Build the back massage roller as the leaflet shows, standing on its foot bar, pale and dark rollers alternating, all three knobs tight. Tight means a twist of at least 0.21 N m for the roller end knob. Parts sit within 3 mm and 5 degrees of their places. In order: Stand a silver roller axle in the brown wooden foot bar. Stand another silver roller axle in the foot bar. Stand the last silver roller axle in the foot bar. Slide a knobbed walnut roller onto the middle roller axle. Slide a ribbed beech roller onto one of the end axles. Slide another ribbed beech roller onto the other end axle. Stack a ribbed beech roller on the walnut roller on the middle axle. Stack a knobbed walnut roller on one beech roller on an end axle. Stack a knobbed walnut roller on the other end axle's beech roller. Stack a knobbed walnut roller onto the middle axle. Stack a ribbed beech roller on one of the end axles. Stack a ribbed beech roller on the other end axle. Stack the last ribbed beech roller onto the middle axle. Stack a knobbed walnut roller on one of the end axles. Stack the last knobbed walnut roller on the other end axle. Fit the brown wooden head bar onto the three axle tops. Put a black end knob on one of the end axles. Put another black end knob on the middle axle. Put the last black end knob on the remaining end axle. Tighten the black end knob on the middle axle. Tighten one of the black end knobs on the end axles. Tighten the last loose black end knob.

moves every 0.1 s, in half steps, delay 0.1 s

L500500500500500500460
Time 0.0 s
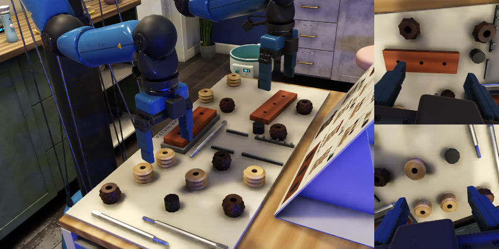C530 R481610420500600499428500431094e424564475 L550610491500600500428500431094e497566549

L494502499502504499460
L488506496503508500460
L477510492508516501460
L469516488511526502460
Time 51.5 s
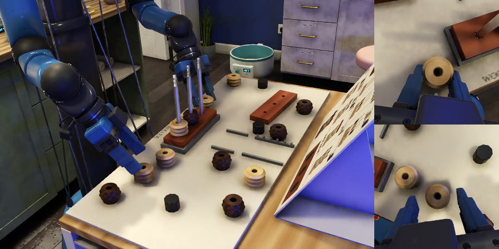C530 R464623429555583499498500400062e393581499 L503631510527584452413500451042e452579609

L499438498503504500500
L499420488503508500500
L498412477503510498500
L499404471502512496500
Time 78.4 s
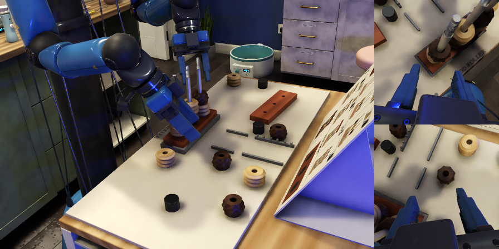C530 R496613442558582502501501400062e404579495 L498610499509584447401500484052e457582599

R552544480498520504500
R533530481495514503500
R518514487496508501500
R505504497
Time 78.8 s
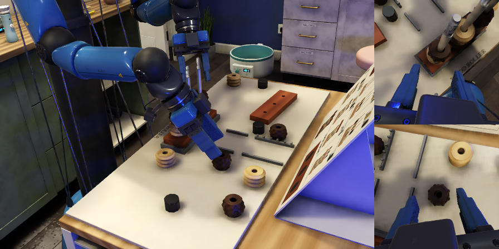C530 R508623437554584492486500401062e413576491 L498610499509584447401500484052e457582599

hold
hold
R500512500 L508502511500494500510
R500526500 L519504523500488500500
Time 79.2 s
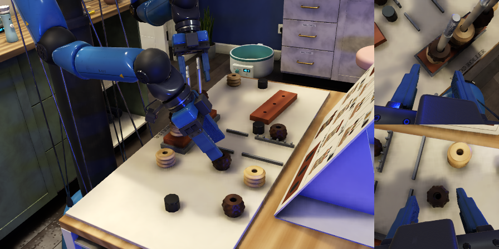C530 R508623437555583491485500401062e413575491 L498610499509584447401500483052e457582599

R503536500 L531506540502480499500
R504540502 L541508554502472499500
R504530502 L545510564500468500500
R502514503500500500460 L546512568500466500500
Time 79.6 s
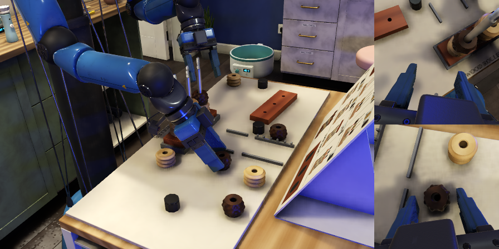C530 R509631437555583492485500401062e414575490 L505612509518584450406500466062e453581603

R501504502500500500460 L543512567499466498500
R500502500500500500460 L541512564499466498500
R500500500500500500460 L541514564502466499500
R498500501500500500490 L541516564502464499500
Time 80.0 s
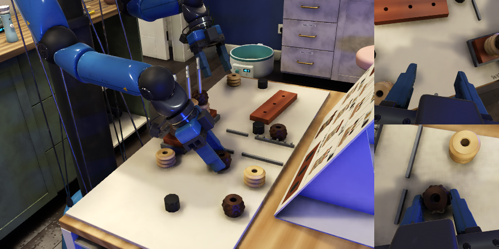C530 R509632437555583492485500401042e414575490 L515614524531584456418500443062e445579608

R498500501500500500490 L536518565499464498500
R500500500500500500490 L530520567499466498500
R500500500501500502490 L526524565500468500500
R500498500 L527526559500470500500
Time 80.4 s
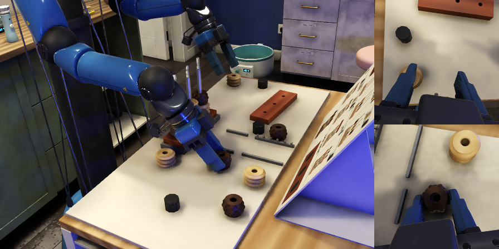C530 R509632437555583492485500401042e414575490 L523619538542584465436500423062e437576608

R499488498 L521520544502476499500
R499476498 L512512531502484499500
R497456502501502502500 L504506517
R496436508502506503500
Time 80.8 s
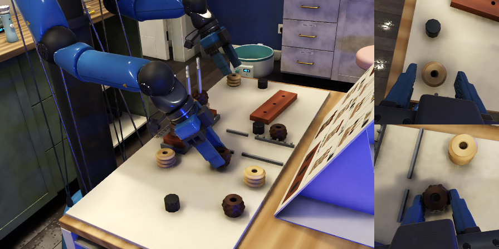C530 R509628437554584492485500401042e414575490 L527623547547584472449500414062e433575607

R494420519503510505500
R493410527505514507500
R489406537502520503500
R488406545500522500500
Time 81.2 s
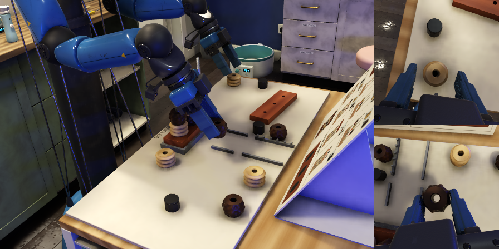C530 R507610441550586489476502403042e414576492 L527623547547584472448500414062e433575607

R484412553497520495500
R481418560496520491500
R478428565496520488500
R474436570498518487500
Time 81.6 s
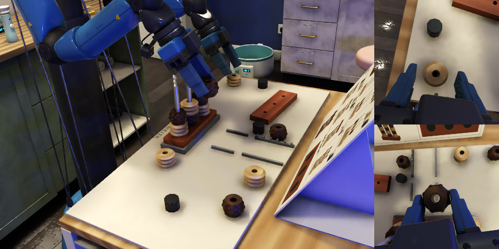C530 R503591454552583478460501408042e410578499 L527623547547584472448500414062e433575607

R467448575502514489500
R461460577504512492500
R462478567504510495500
R467496553503506498500
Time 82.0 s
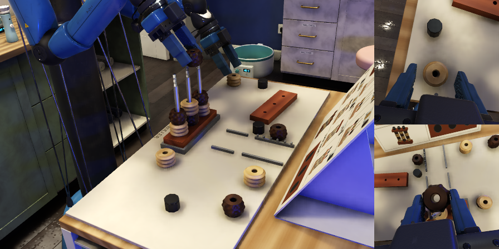C530 R496581470555579473451505413042e403581506 L527623547547584472448500414062e433575607

R479506532
R492510513503500500500
R500506503
hold
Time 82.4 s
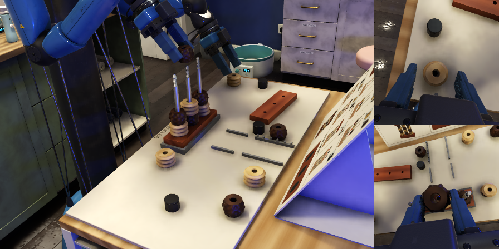C530 R492582476555579473449507414042e397582509 L527623547547584472448500414062e433575607

hold
hold
hold
R500504500
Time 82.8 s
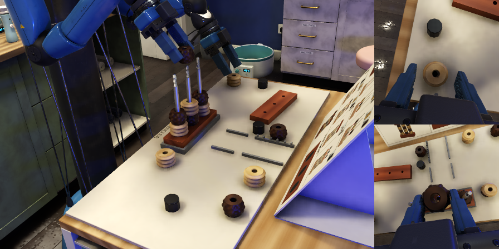C530 R492582476555579474449507414042e397582509 L527623547547584472448500414062e433575607

R500508500
R500510500
R500512500
R500510500
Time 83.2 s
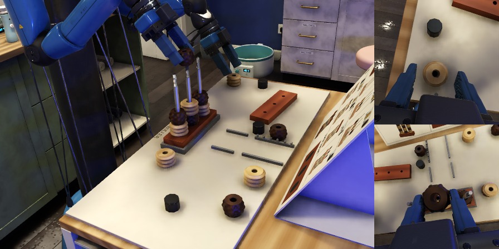C530 R492583476555579474449507414042e396582509 L527623547547584472448500414062e433575607

R498508501
R497508500
R499508498
R500510500
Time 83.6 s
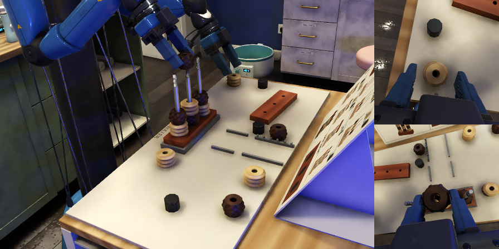C530 R492586476555579474449507414042e395582510 L527623547547584472448500414062e433575607

R500512500
R498510501
R497508500
R496510498
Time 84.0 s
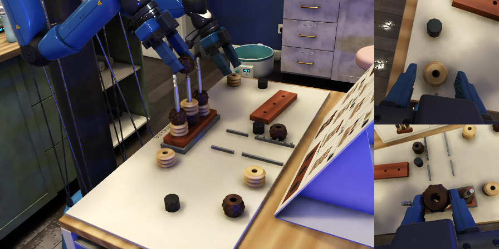C530 R492588476555579474449507414042e393582510 L527623547547584472448500414062e433575607

R496510498
R497510500
R499510498
R499510498
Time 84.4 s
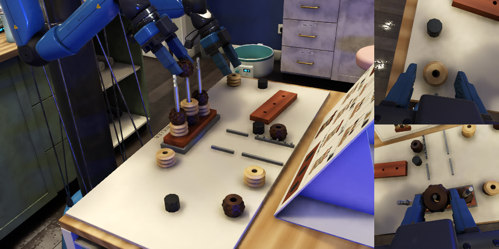C530 R491591475555579474449507414042e392582511 L527623547547584472448500414062e433575607

R499510498
R500510500
R498508501
R498504501
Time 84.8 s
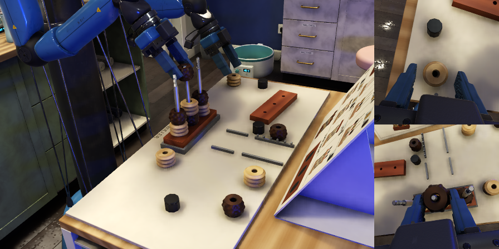C530 R491593475555579474449507414042e390582511 L527623547547584472448500414062e433575607

hold
hold
R503500500498500501500 L500512500
R504504499498500504500 L497524500
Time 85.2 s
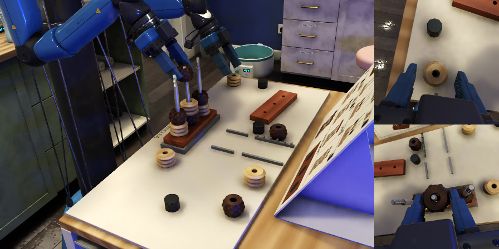C530 R491593475555579474449507414042e390582511 L527623547547584472448500414062e433575607

R506512501497500510500 L497534502
R505518504496500512500 L495538503
R505532504498500511500 L497528502
R506546501 L498514501500500500460
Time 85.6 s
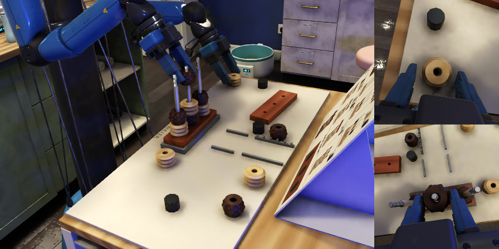C530 R492597476549582472449501414042e393582511 L526631547547584472448500414062e432575607

R504550499500500503500 L498506501500500500460
R502546499 L498502501500500500460
R499530498
R497514500500500500515 L500498500500500500460
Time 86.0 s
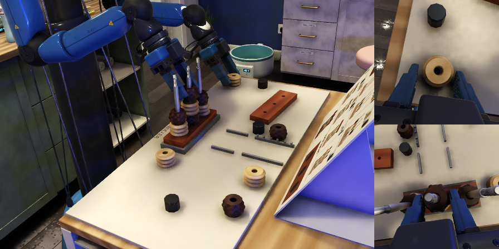C530 R493607475547583472449500414042e392582511 L526632548547584472448500414056e432575607

R498506501500500500510 L500498500500500500460
L502500499500500500490
L500500500500500500490
L500500500500500500490
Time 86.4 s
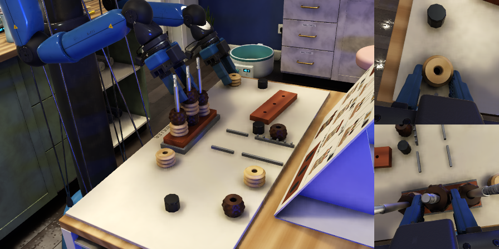C530 R493609475547583472449500414052e391582511 L526632548547584472448500414044e432575607

hold
hold
hold
L500496500
L499488498
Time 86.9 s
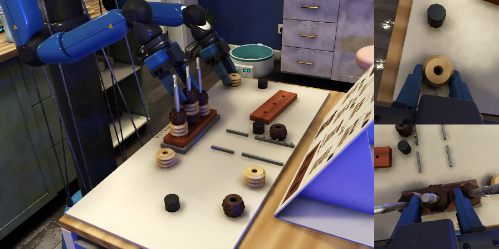C530 R493609475547583472449500414052e391582511 L526632548547584472448500414044e432575607

R498498501 L498476497
R491492504 L496458488498504501500
R483488510 L495444476500508503500
R470482516 L489438454501516502500
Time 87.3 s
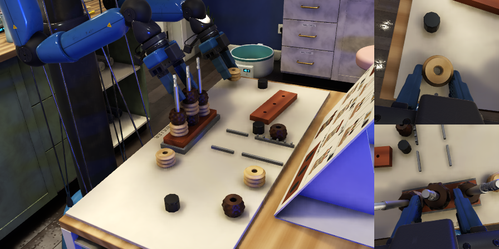C530 R491608476547583472449500414052e390582511 L526625546546584471447500415044e432575608

R458478517500498500510 L484436436500524503500
R451484503500494503500 L479434426498530501500
R449494480500490507500 L477434423500534500500
R446504452501488509500 L474430423500534497500
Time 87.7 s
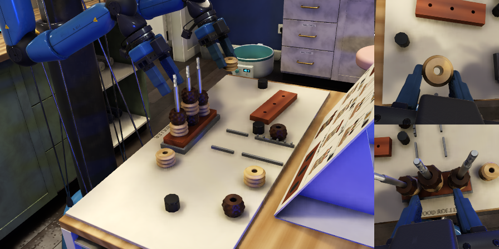C530 R482604478547584473452499412052e383583513 L522610532539584463432500427044e441578607

R445512433501484509500 L471426425499534496500
R455518424502482506500 L468424427499534496500
R469524422502482503500 L466424428500534493500
R488534420502480499500 L465432427500534493500
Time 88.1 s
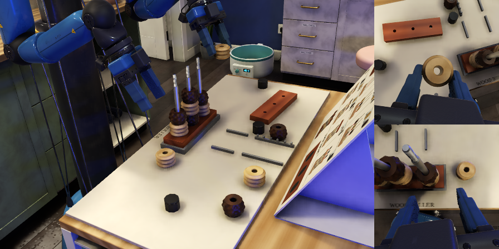C530 R471607463546587481463499407062e380582515 L515594515531583454415503447044e452581600

R506546422500478497500 L462442422500534493500
R520552432498480494500 L457454415503534493500
R527552444499482491500 L455468416507532495500
R522542462498486494500 L460484430506528498500
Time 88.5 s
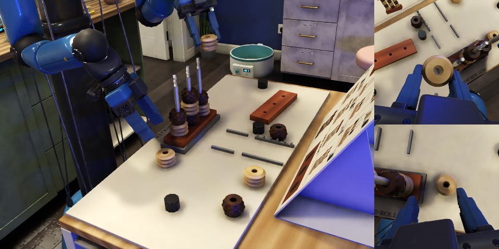C530 R473617447551585489479500402062e387583511 L505582498523582448405509471044e463583587

R515526480498490497500 L467500447504520499500
R508512494 L480506472502512499500
R503502500 L491506491
R500498503499500498500
